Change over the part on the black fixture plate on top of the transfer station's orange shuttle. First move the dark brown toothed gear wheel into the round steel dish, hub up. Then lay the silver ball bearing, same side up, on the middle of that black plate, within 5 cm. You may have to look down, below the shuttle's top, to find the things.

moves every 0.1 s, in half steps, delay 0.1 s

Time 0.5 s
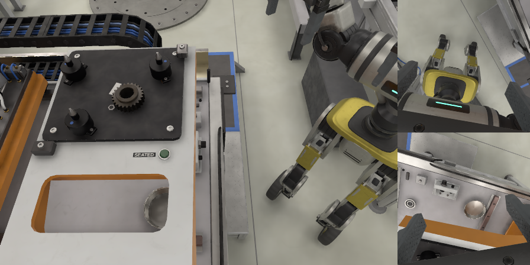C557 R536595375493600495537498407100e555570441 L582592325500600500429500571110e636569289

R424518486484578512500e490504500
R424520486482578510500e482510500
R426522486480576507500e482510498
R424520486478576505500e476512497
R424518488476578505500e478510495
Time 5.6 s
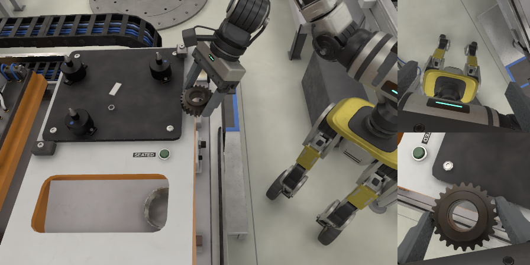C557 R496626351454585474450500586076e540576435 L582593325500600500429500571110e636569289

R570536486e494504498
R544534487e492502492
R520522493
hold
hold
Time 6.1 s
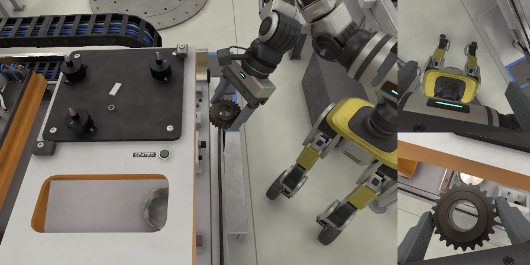C557 R507633348455585474450500586076e539576434 L582592325500600500429500571110e636569289

R502496500
hold
R502500500 L500504500
R502508500e500512500 L502512500e500512500
R500518500e500522502 L502520500e500522500
R500526500e502530502 L500528500e500530502
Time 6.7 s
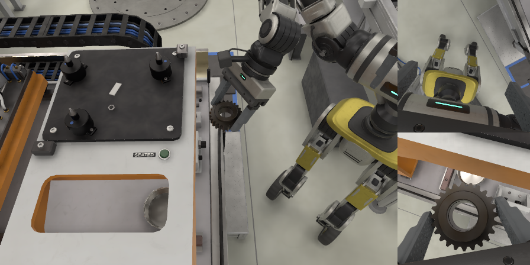C557 R507636348455585474450500586076e539578434 L582595325500600500429500571110e636572289

R500532500e502536502 L500536500e500536502
R502538502e502542502 L502542500e500542500
R502544500e500542500 L502548500e500544496
R502546500e498542500 L500550500e500544496
R500544500e500542500 L500546500e500542498
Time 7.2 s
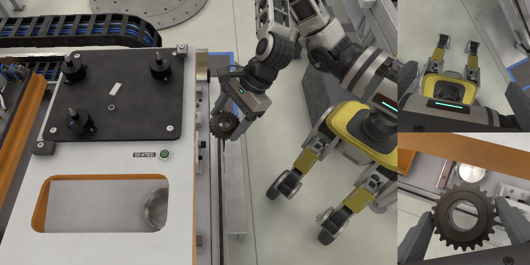C557 R507646348455585474449500586076e539587434 L582606325500600500429500571110e636580288

R502540502e502542502 L500542500e500542500
R502536502e502540502 L502540500e500542500
R502536500e500540500 L502540500e500540500
R500538500e500540500 L502542500e500540498
R502538500e500540500 L500540500e500540500
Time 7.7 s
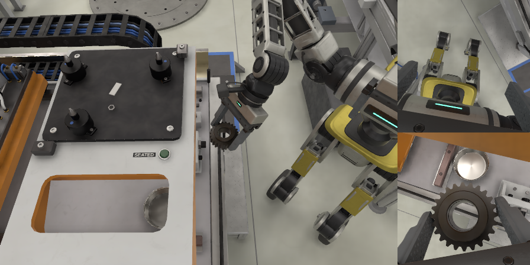C557 R507660348455585474450500586076e538601434 L582619325500600500429500571110e636594288

R502534500e502540502 L500538500e500540502
R502536500e502540502 L502540500e500540500
R500536500e502540502 L502540500e500540500
R500538500e502540500 L500540500e500542500
R502538502e502542502 L500540500e500542502
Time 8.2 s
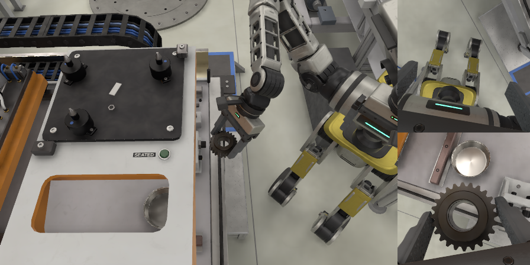C557 R507670348455585474449500586076e539610434 L582629325500600500429500571110e636603288

R502538502e500542502 L500542500e500542500
R502536500e500540500 L502540500e500540500
R502538500e500540500 L502540500e500540500
R500536500e502540500 L502538500e500540500
R500536500e502540500 L500538502e500540500
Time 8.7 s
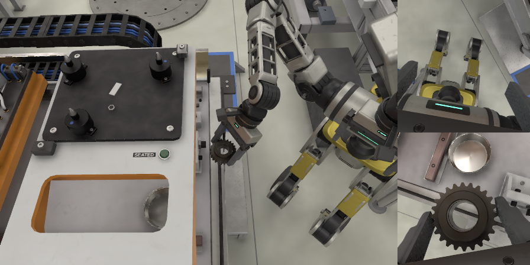C557 R507682348455585474450500586076e539624434 L582642325500600500429500571110e636617288

R502536500e502540500 L500540500e500540500
R502538500e500540500 L500542500e500542500
R502536500e502540502 L502540500e500540500
R500536500e502540502 L500540500e500540500
R500536500e502540502 L500542500e500540500
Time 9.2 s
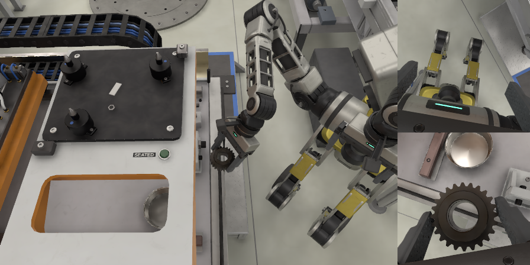C557 R507692348455585474449500586076e539633434 L582652325500600500429500571110e636626288

R502538500e500540502 L500540500e500540500
R502536502e500540502 L502538500e500540500
R502532502e502540502 L502536500e500540502
R500528500e504540502 L500532500e500538504
R500520500e504534502 L500524500e498532506
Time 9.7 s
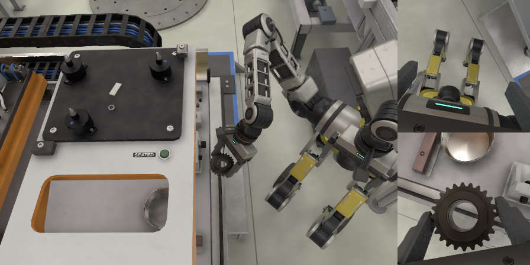C557 R507704348455585474450500586076e539646434 L582663325500600500429500571110e636639288

R500512500e502520500 L502516502e500520504
Re500508500
L500502500
R502498500
hold
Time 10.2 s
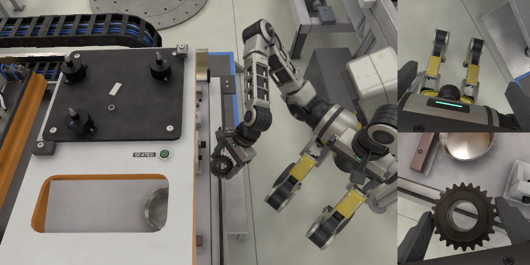C557 R507705348455585474450500586076e539649434 L582665325500600500429500571110e636642289

hold
R492524492
R483550480500498500500
R463562469500494500500
R445560463498492502500e453528461
R433556462498490502500e445544465
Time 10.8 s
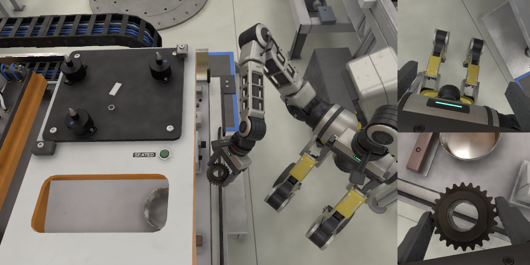C557 R503715344455585473448500585076e535649428 L582665325500600500429500571110e636642289

R427548464500488500500
R421540466500488500500
R417536466498488502500
R415532468498490502500
R415524470498490500500
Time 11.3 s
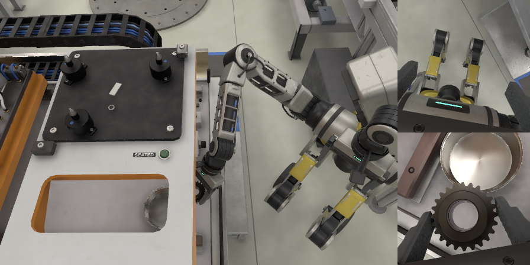C557 R482729334458585468439500579076e523659418 L582665325500600500429500571110e636642289

R413518472498490500500
R415516476500492502500
R428512482500494502500
R446506489498496502500
R470500495
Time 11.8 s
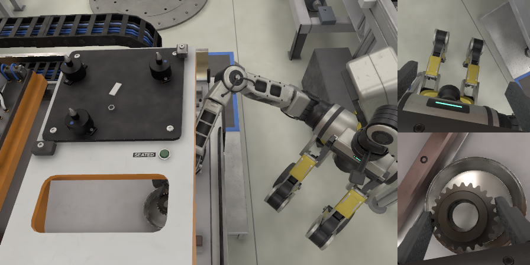C557 R460736327461586465433500574076e516669406 L581665325500600500429500571110e636642289

hold
hold
hold
hold
hold
hold
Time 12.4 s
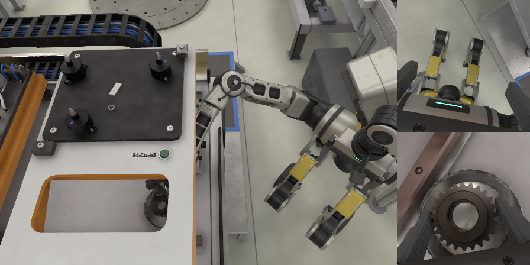C557 R456737326461585464433500574076e515671405 L581665325500600500429500571110e636642289

R500494500
hold
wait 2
R502520504
R502542506
R502550506500498500500e492522500
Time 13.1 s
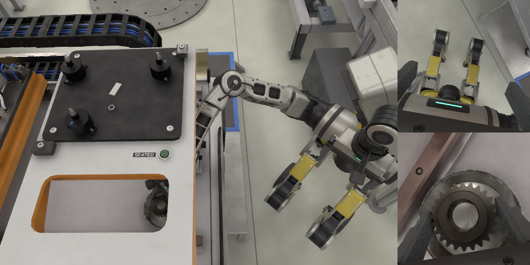C557 R456740327461585465433500574076e514673404 L582665325500600500429500571110e636642289

R502540504e492522498
R502530502e494514496
R500520500e496508494
R500510500e498504496
Re498502500
